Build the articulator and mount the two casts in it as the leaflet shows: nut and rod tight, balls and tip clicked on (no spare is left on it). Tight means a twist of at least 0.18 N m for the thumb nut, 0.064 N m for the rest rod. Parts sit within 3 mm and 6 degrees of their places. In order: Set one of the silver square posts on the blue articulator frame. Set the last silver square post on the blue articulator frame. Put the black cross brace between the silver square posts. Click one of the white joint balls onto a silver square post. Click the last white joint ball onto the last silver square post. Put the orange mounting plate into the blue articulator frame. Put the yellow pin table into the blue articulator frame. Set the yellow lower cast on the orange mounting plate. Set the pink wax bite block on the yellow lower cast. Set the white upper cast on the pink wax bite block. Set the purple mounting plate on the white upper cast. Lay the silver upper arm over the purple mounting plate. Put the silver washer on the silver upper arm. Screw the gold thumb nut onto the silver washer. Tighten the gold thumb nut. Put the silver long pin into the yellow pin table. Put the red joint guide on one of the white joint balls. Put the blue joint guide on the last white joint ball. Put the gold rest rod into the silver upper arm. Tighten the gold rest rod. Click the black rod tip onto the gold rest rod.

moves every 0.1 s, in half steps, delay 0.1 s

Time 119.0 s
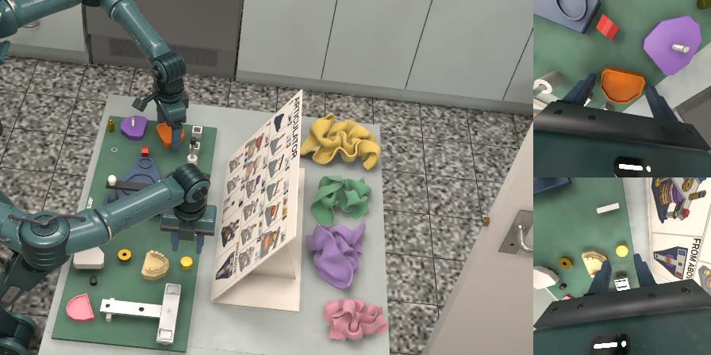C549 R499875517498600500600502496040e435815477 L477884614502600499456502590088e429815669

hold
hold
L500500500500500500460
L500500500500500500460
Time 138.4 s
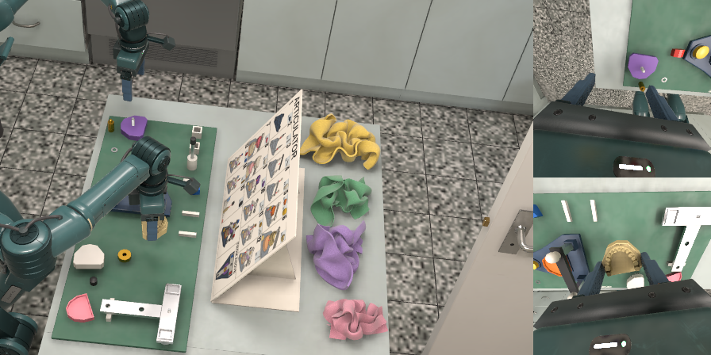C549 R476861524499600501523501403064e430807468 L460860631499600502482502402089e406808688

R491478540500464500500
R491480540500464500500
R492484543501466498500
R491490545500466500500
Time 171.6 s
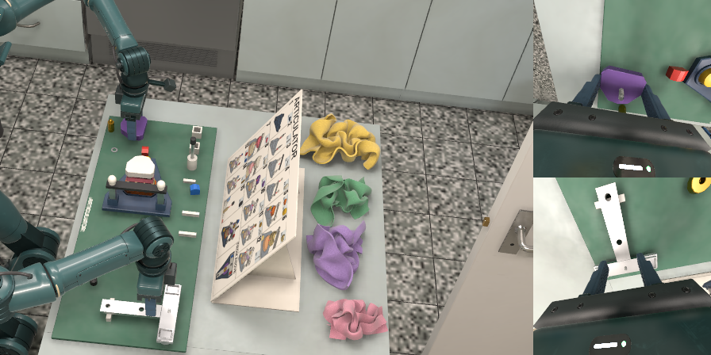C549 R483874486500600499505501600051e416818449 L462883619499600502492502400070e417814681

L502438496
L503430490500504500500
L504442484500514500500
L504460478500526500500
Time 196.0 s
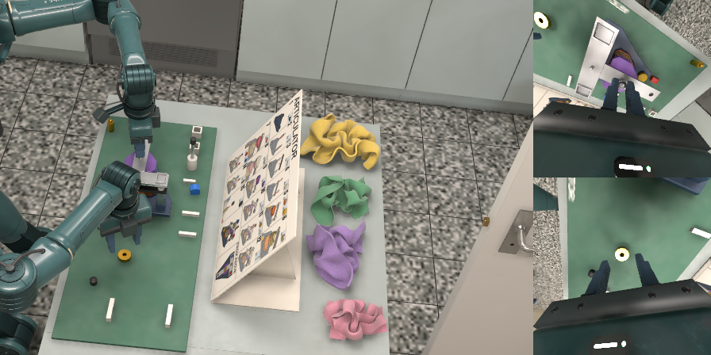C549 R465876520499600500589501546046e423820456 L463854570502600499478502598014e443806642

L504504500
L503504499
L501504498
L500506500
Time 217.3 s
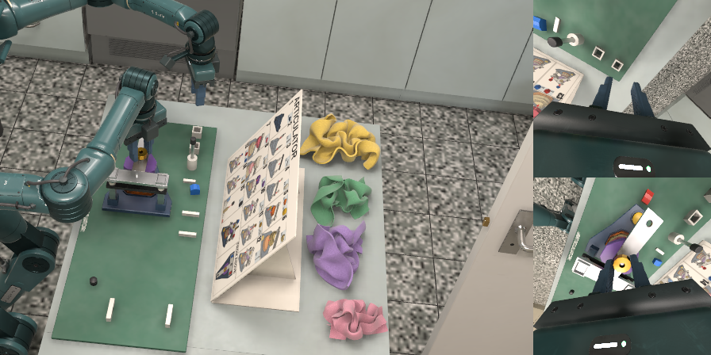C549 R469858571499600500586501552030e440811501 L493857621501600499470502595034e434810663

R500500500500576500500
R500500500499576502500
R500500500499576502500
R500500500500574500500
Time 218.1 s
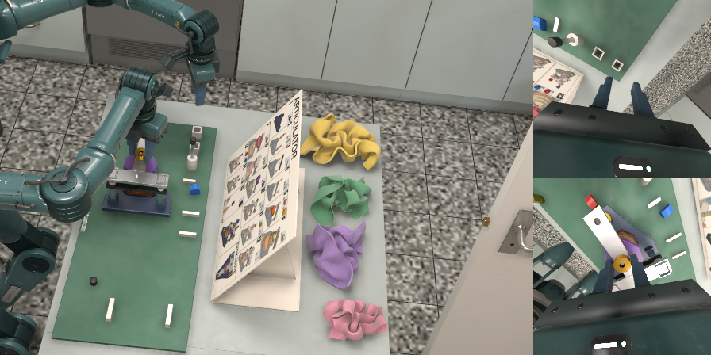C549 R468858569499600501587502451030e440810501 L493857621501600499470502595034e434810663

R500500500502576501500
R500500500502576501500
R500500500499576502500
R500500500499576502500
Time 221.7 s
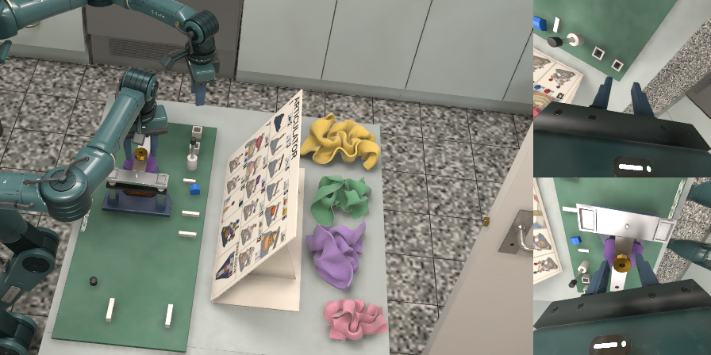C549 R465858571501600502405502470046e440809500 L493857621501600499470502595034e434810663

R500500500500472500500
R500500500500450500500
R500500500500440500500
R499500502500438500500
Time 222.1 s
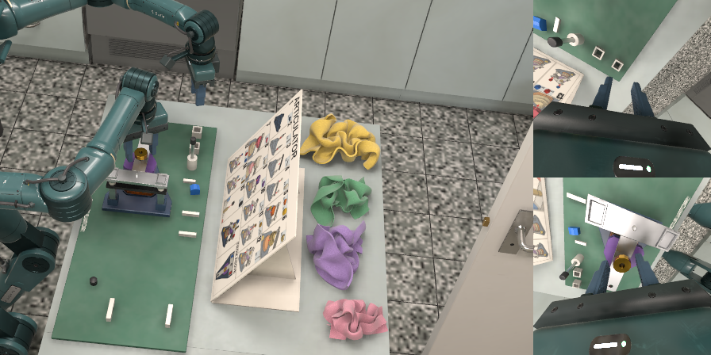C549 R465858570500600502418502442046e440809500 L493857621501600499470502595034e434810663

R499500502501438498500
R500500500501438498500
R500500500500438500500
R500500500500438500500
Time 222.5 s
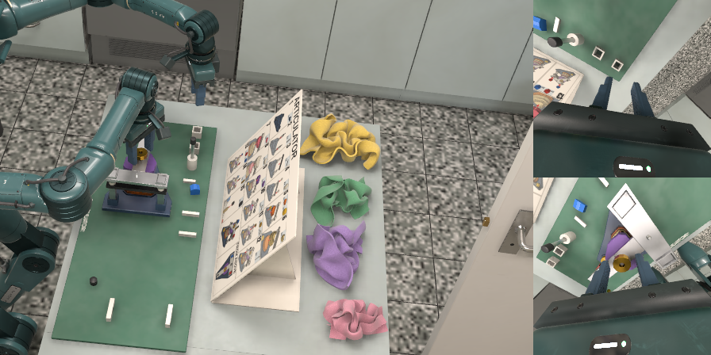C549 R465858569500600502458502409046e440809501 L493857621501600499470502595034e434810663

R500500500500438500500
R500500500500438500500
R500500500500438500500
R500500500501438498500
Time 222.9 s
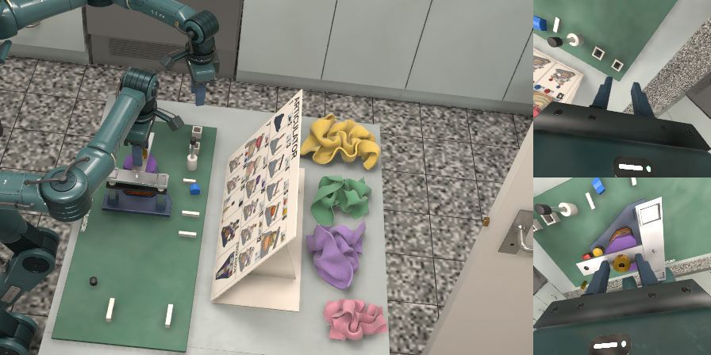C549 R466858569499600502498502400046e440810501 L493857621501600499470502595034e434810663

R500500500501438498500
R500500500500438500500
R499500502500438500500
R499500502500440500500
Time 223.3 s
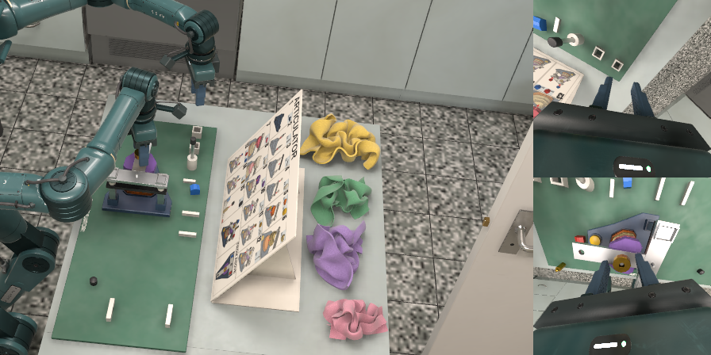C549 R467858569498600502543502410046e440810501 L493857621501600499470502595034e434810663

R500500500500438500500
R500500500500438500500
R500500500500438500500
R500500500500438500500
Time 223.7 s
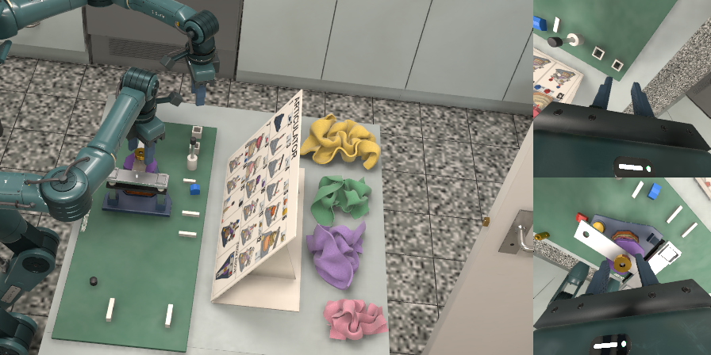C549 R468858569498600501583502444046e440810501 L493857621501600499470502595034e434810663

R500500500500440500500
R500500500501440498500
R502500501501438498500
R501500498500438500500
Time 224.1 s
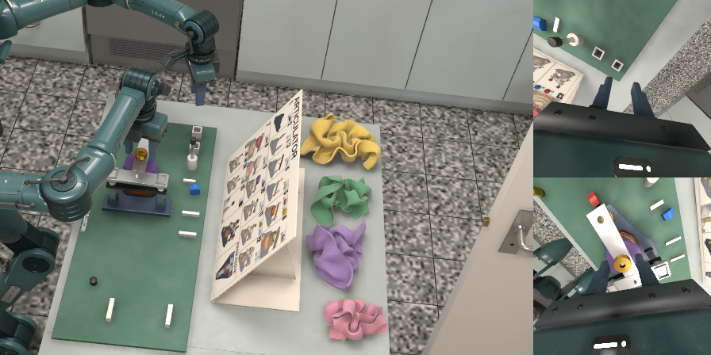C549 R469858570498600500598502481046e440810501 L493857621501600499470502595034e434810663

R501500498500438500500
R500500500500438500500
R500500500500444500500
R500500500500466500500
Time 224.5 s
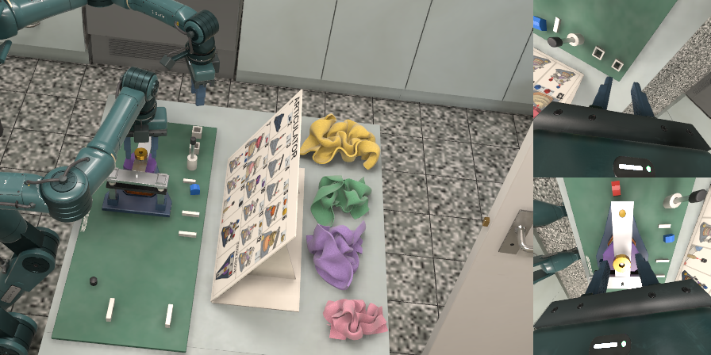C549 R469858570498600499596502528046e440810501 L493857621501600499470502595034e434810663

hold
hold
hold
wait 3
R500500500500500500494
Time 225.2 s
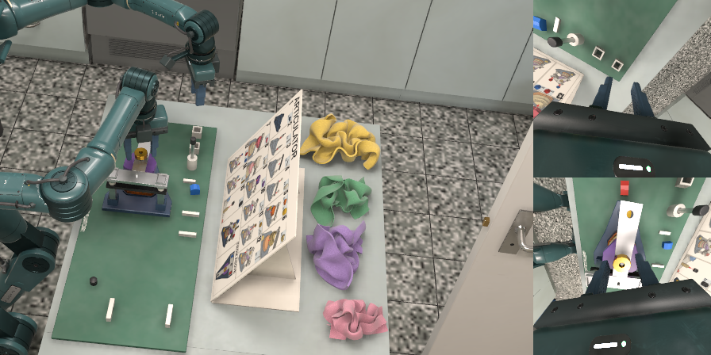C549 R469858570498600499595502530046e440810501 L493857621501600499470502595034e434810663

hold
hold
R500500500500500500494
hold
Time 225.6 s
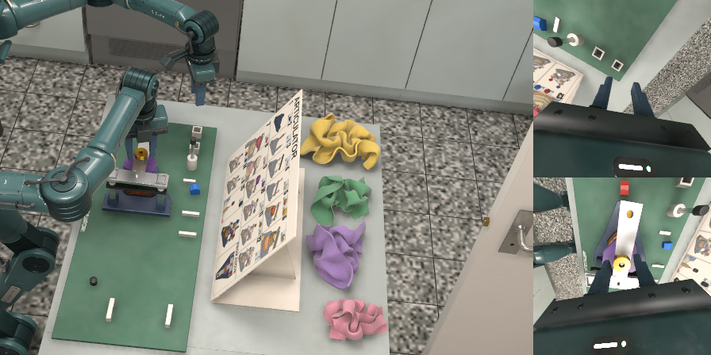C549 R469858570498600499595502530034e440810501 L493857621501600499470502595034e434810663

R500500500500500500494
hold
R500500500500500500494
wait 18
R500500500500508500500
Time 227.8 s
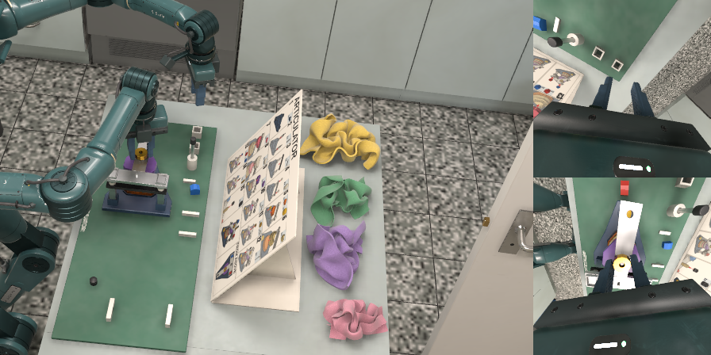C549 R469858570498600499595502530030e440810501 L493857621501600499470502595034e434810663

R500500500500536500500
R500500500500564500500
R500500500500578500500
R500500500499582502500
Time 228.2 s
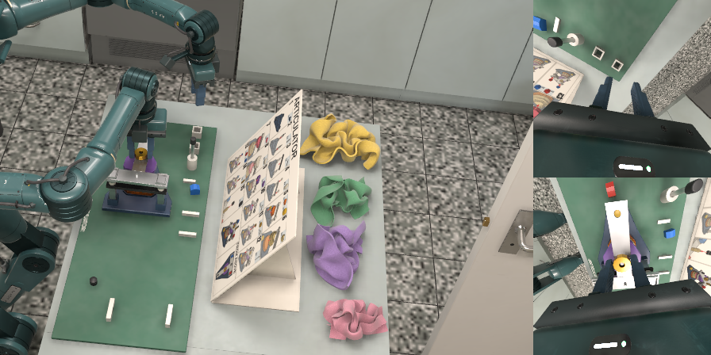C549 R469858569498600500598502482030e440810501 L493857621501600499470502595034e434810663

R500500500499580502500
R498500499500580500500
R498500499500580500500
R500500500502580501500
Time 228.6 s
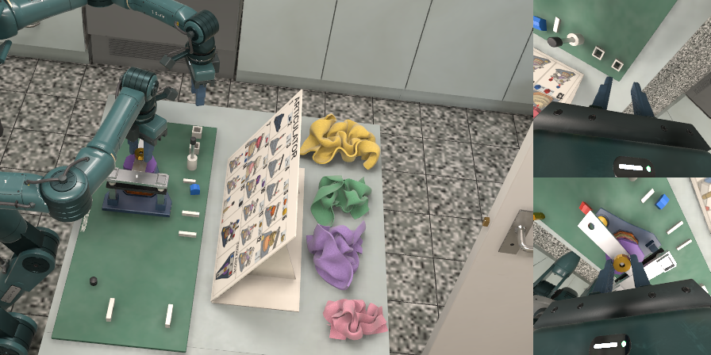C549 R468858569498600501571502430030e440810501 L493857621501600499470502595034e434810663

R500500500501580503500
R500500500499578502500
R500500500499580502500
R500500500500580500500
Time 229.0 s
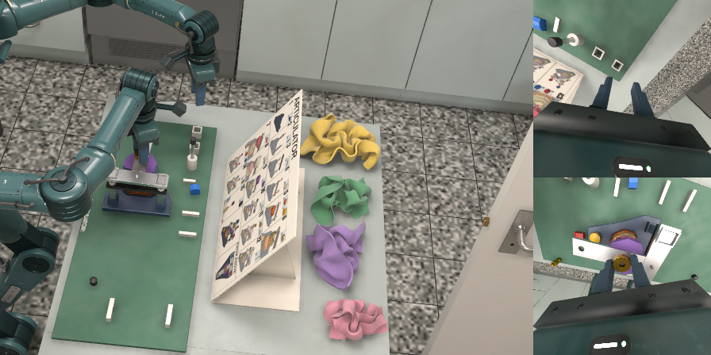C549 R467858569498600502527502404030e440809501 L493857621501600499470502595034e434810663

R500500500500580500500
R500500500500578500500
R500500500500580500500
R500500500500580500500
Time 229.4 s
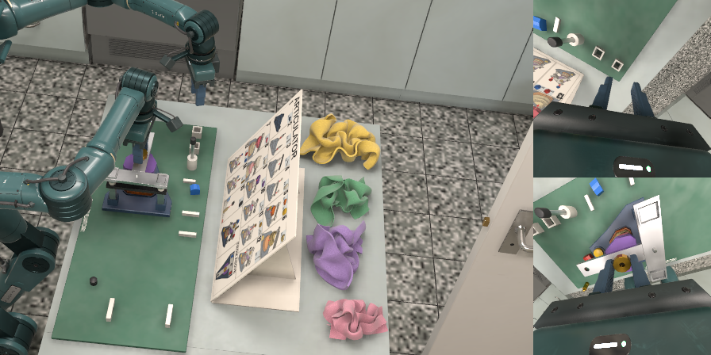C549 R465858569500600502468502405030e440809500 L493857621501600499470502595034e434810663

R500500500501580503500
R500500500501582503500
R500500500500580500500
R500500500500580500500
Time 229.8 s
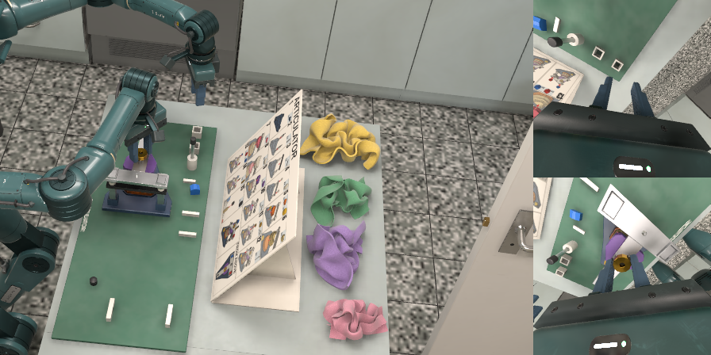C549 R465858570501600502420502440030e440808500 L493857621501600499470502595034e434810663

R500500500500572500500
R500500500500544500500
hold
hold
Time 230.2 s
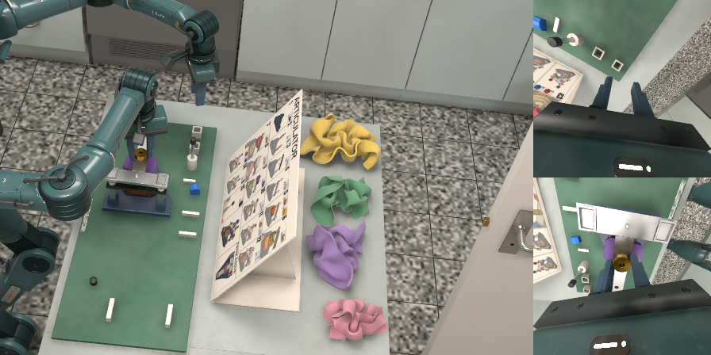C549 R465858571501600502405502470030e440808500 L493857621501600499470502595034e434810663

R500500500500500500516
hold
hold
hold
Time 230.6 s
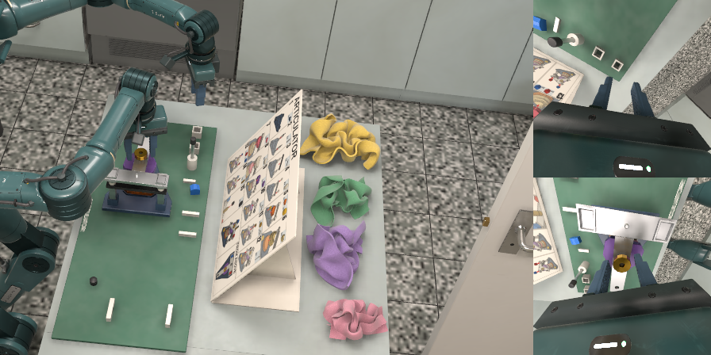C549 R465858571501600502404502471046e440808500 L493857621501600499470502595034e434810663

hold
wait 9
R500500500500494500500
R500500500500472500500
R500500500500450500500
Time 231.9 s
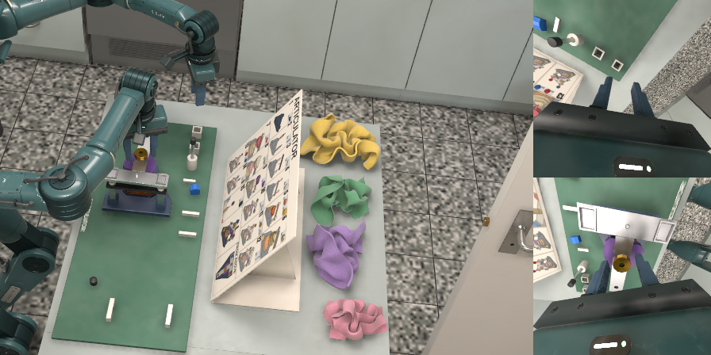C549 R465858571501600502408502462046e440808500 L493857621501600499470502595034e434810663

R500500500500440500500
R500500500500438500500
R500500500501438498500
R500500500501438498500
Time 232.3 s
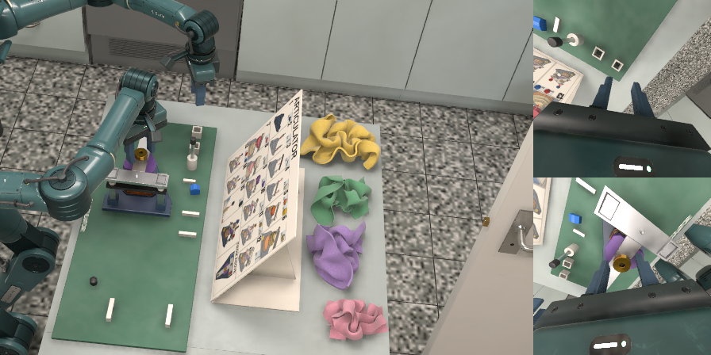C549 R465858570501600503434502425046e440809500 L493857621501600499470502595034e434810663

R500500500500438500500
R502500501500438500500
R499500502500438500500
R500500500500438500500
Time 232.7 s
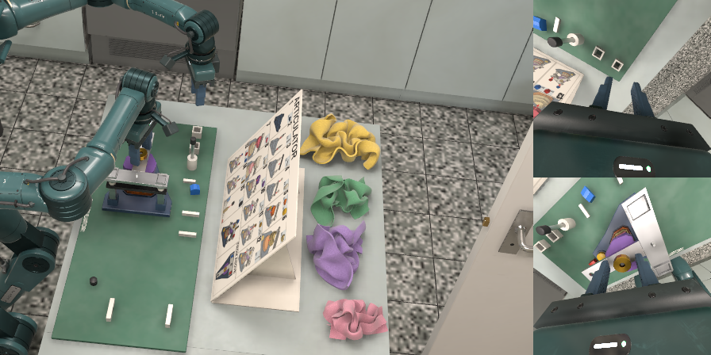C549 R466858569499600503475503403046e440809500 L493857621501600499470502595034e434810663

R500500500500438500500
R500500500501438498500
R500500500501440498500
R500500500500438500500
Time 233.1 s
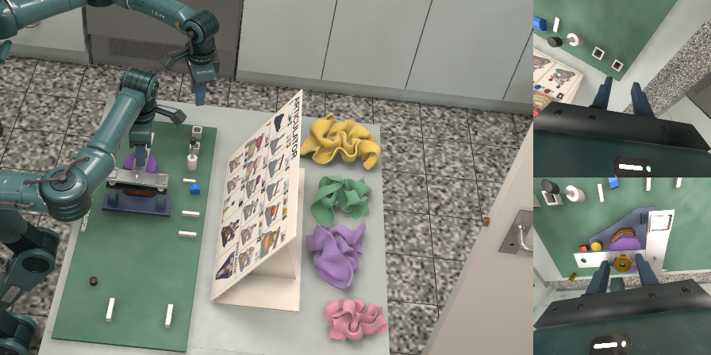C549 R467858569499600503527503404046e440809500 L493857621501600499470502595034e434810663

R500500500500438500500
R498500499500440500500
R499500497501438498500
R500500500501438498500
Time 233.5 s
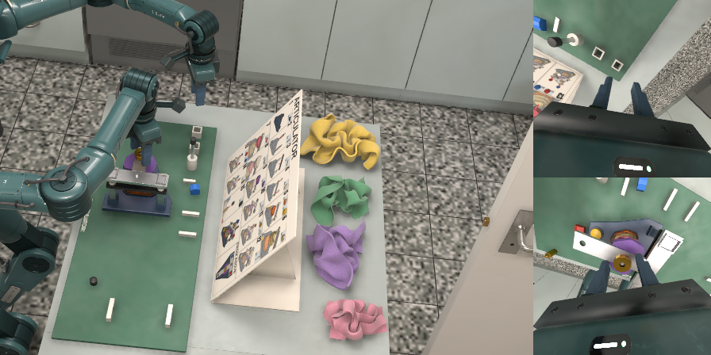C549 R467858569498600502563503422046e440809500 L493857621501600499470502595034e434810663

R502500501500438500500
R502500501500438500500
R500500500500438500500
R500500500500438500500
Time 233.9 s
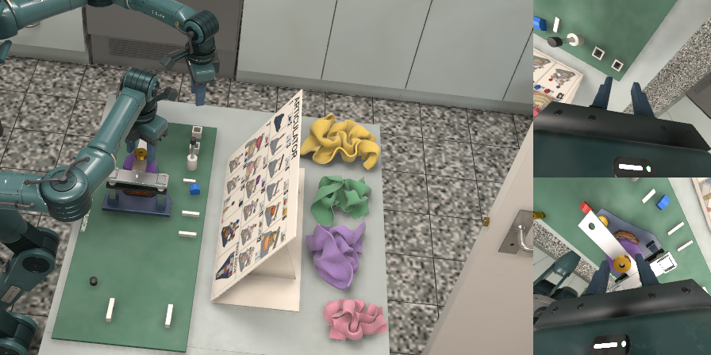C549 R468858569497600501591503458046e440810501 L493857621501600499470502595034e434810663

R499500502500438500500
R499500502501438498500
R500500500501438498500
R501500498500438500500
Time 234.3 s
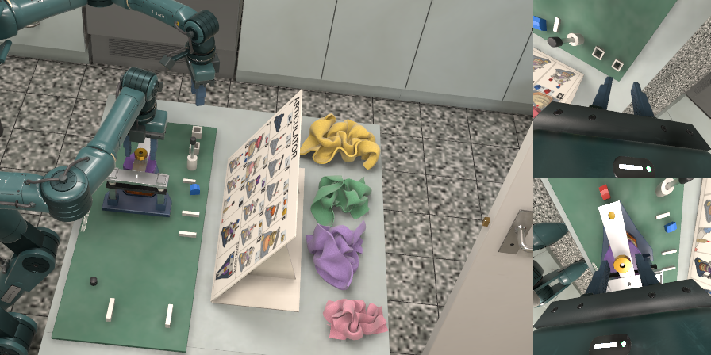C549 R469858570498600500600502504046e440810501 L493857621501600499470502595034e434810663

R500500500500444500500
R500500500500466500500
hold
hold
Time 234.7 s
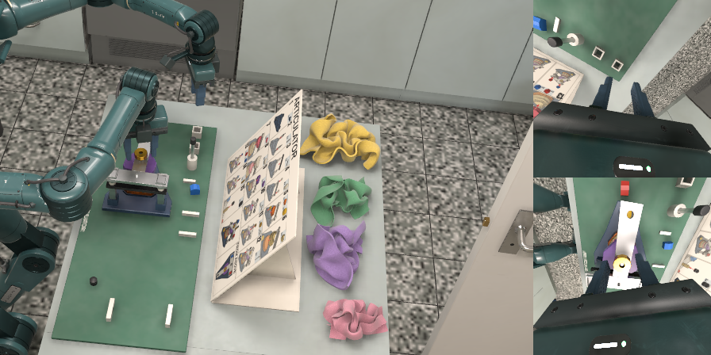C549 R469858570498600499595502530046e440810501 L493857621501600499470502595034e434810663

hold
R498500499
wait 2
R500500500500500500494
hold
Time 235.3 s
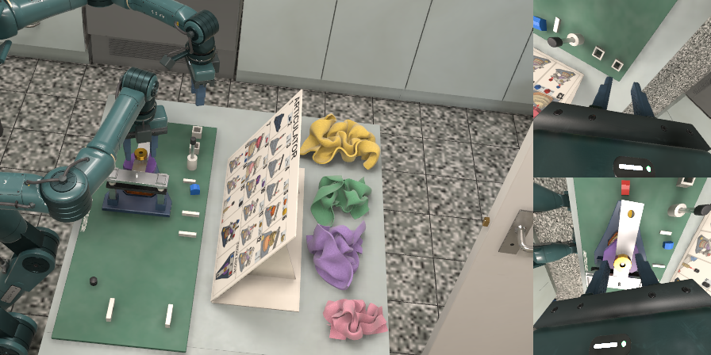C549 R469858570498600499595502530046e440810501 L493857621501600499470502595034e434810663

hold
R500500500500500500494
hold
R499500502500500500494
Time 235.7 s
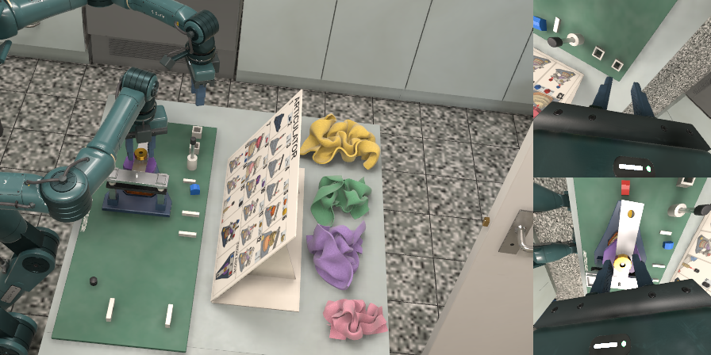C549 R469858570498600499595502530034e440810501 L493857621501600499470502595034e434810663

hold
R500500500500500500494
hold
hold
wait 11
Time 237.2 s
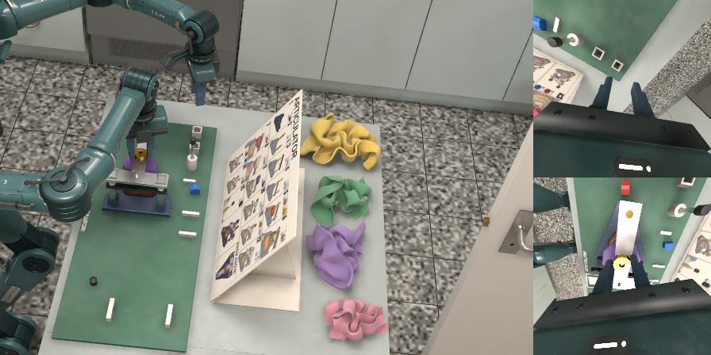C549 R469858570498600499595502530030e440810501 L493857621501600499470502595034e434810663

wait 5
R500500500500508500500
R500500500500536500500
R499500502500564500500
R499500502500578500500
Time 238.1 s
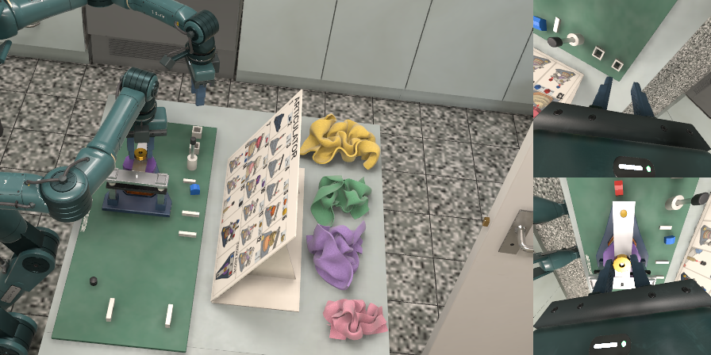C549 R469858570498600500600502505030e440810501 L493857621501600499470502595034e434810663

R499500502500580500500
R500500500500580500500
R500500500499580502500
R500500500499580502500
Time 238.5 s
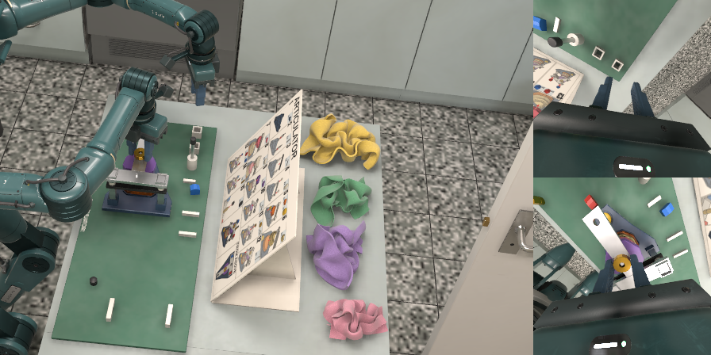C549 R468858569498600501585503447030e440809501 L493857621501600499470502595034e434810663

R499500502500580500500
R499500502500580500500
R502500501502580501500
R502500501502580501500
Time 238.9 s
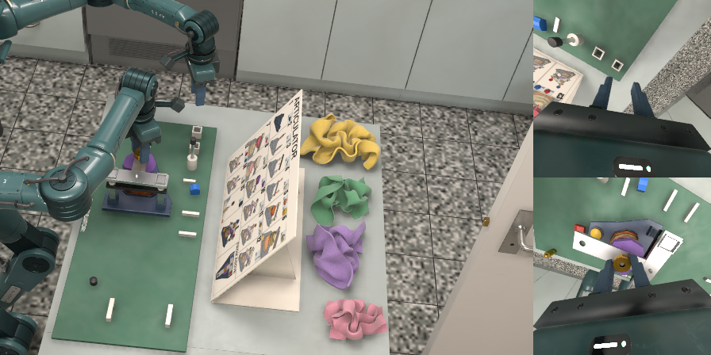C549 R467858569499600502541503409030e440809501 L493857621501600499470502595034e434810663

R500500500500580500500
R500500500499580502500
R502500501499580502500
R502500501500580500500
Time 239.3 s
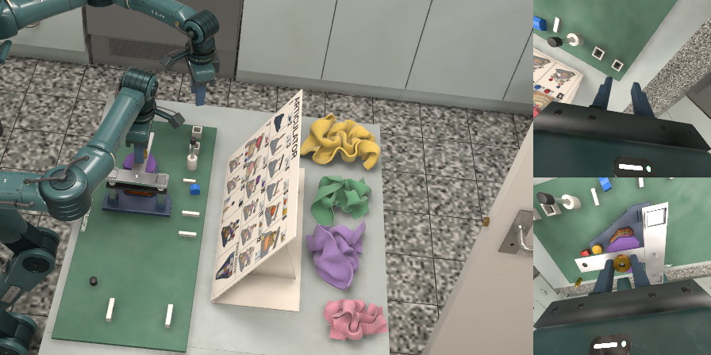C549 R466858569500600502475502403030e440809501 L493857621501600499470502595034e434810663

R500500500500580500500
R500500500502580501500
R502500501502580501500
R502500501500578500500
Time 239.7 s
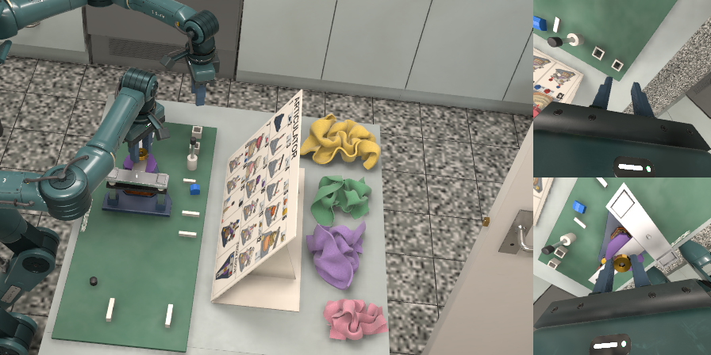C549 R465858570501600503430502429030e440808500 L493857621501600499470502595034e434810663

R502500501500580500500
R500500500500572500500
R500500500500544500500
hold
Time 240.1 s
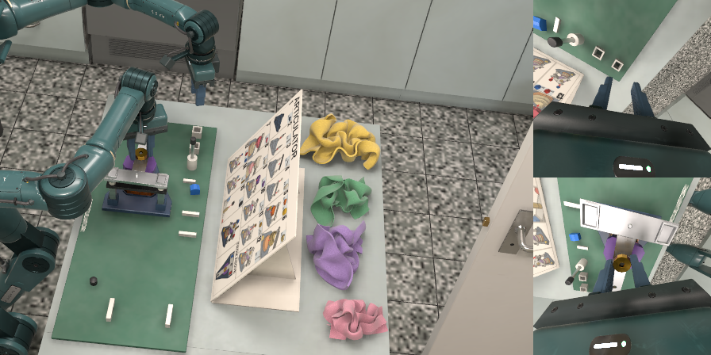C549 R465858571502600502405502470030e440807501 L493857621501600499470502595034e434810663

hold
R500500500500500500516
hold
hold
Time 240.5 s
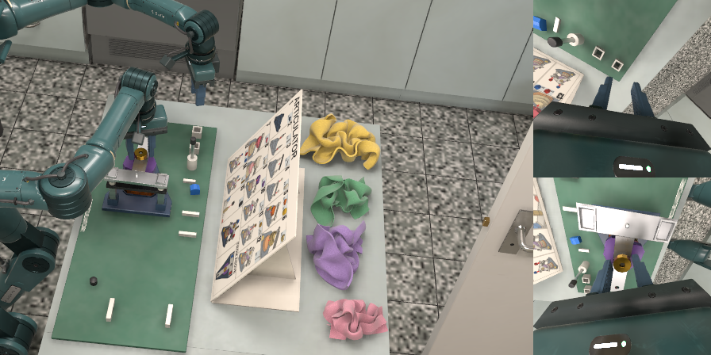C549 R465858571502600502404502471046e440807501 L493857621501600499470502595034e434810663

hold
hold
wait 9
R500500500500494500500
R500500500500472500500
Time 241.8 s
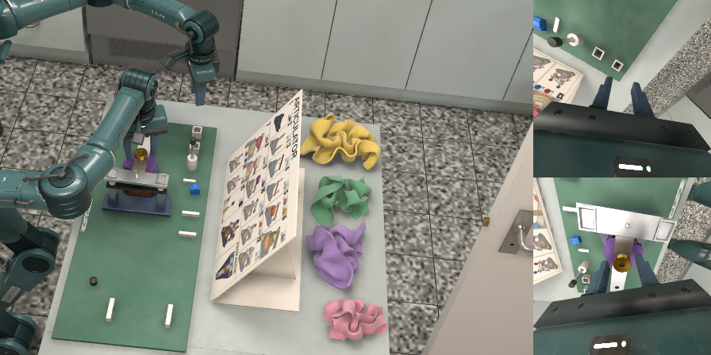C549 R465858571502600502405502469046e440807501 L493857621501600499470502595034e434810663

R500500500500450500500
R500500500500440500500
R500500500500438500500
R500500500501438498500
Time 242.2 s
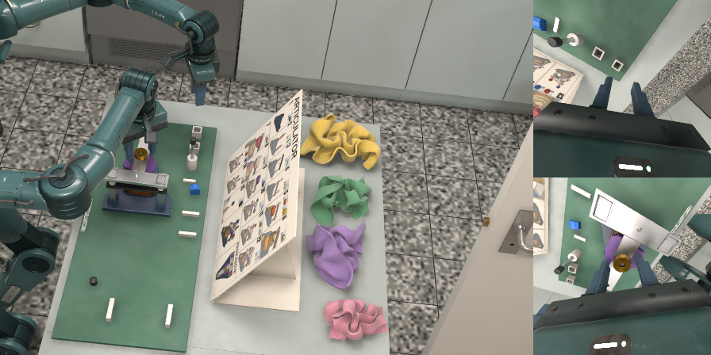C549 R465858570501600502426502433046e440808501 L493857621501600499470502595034e434810663

R500500500501438498500
R501500498500438500500
R501500498500438500500
R500500500500438500500
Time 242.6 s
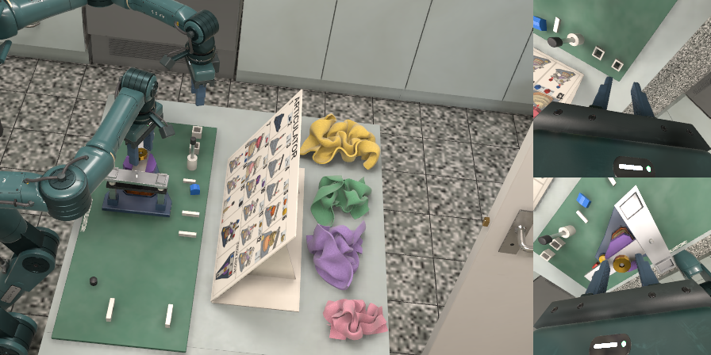C549 R466858569500600503469503405046e440808500 L493857621501600499470502595034e434810663

R500500500500438500500
R499500502500438500500
R499500502501438498500
R500500500501438498500
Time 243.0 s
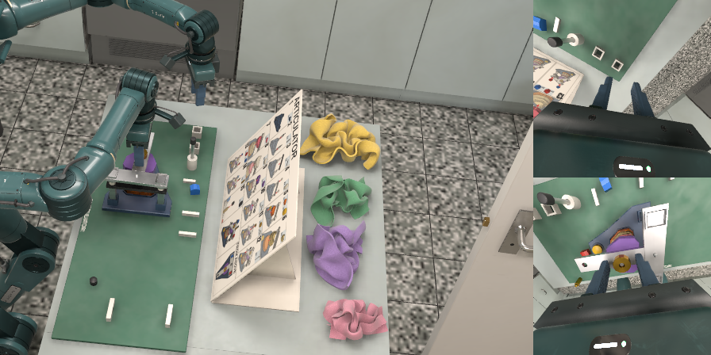C549 R466858569499600503515503401046e440809500 L493857621501600499470502595034e434810663

R501500498500438500500
R501500498500438500500
R500500500500440500500
R500500500500438500500
